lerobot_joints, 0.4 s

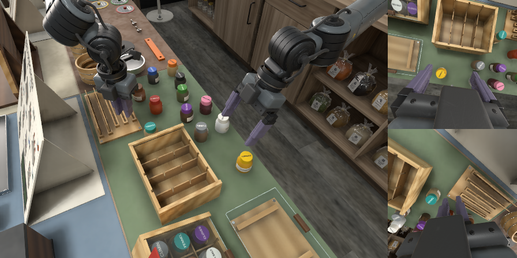R joints 17 50 -54 102 -67 -44 117, 308 -272 911, 0 0 -100, 1 -100 0, 19. L joints -20 16 -28 115 -21 -64 9, 303 52 959, 30 -30 -91, -71 -71 0, 94. Torso joints 657. Base. Camera 711 61 1415, -61 -19 -77, -31 95 1
{"right_j1.pos": 17.3, "right_j2.pos": 49.9, "right_j3.pos": -54.4, "right_j4.pos": 102.0, "right_j5.pos": -66.9, "right_j6.pos": -43.8, "right_j7.pos": 117.3, "right_grip.pos": 20, "left_j1.pos": -20.0, "left_j2.pos": 16.1, "left_j3.pos": -28.4, "left_j4.pos": 115.4, "left_j5.pos": -20.8, "left_j6.pos": -64.2, "left_j7.pos": 8.9, "left_grip.pos": 100, "t1.pos": 657.0, "forward.pos": 0.0, "left.pos": 0.0, "turn_left.pos": 0.0}

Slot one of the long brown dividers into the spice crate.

{"right_j1.pos": 14.3, "right_j2.pos": 59.5, "right_j3.pos": -56.0, "right_j4.pos": 104.8, "right_j5.pos": -58.5, "right_j6.pos": -38.3, "right_j7.pos": 95.7, "right_grip.pos": 20, "left_j1.pos": -19.9, "left_j2.pos": 16.1, "left_j3.pos": -28.5, "left_j4.pos": 115.4, "left_j5.pos": -20.7, "left_j6.pos": -64.2, "left_j7.pos": 8.8, "left_grip.pos": 100, "t1.pos": 657.0, "forward.pos": 0.0, "left.pos": -0.1, "turn_left.pos": 0.0}
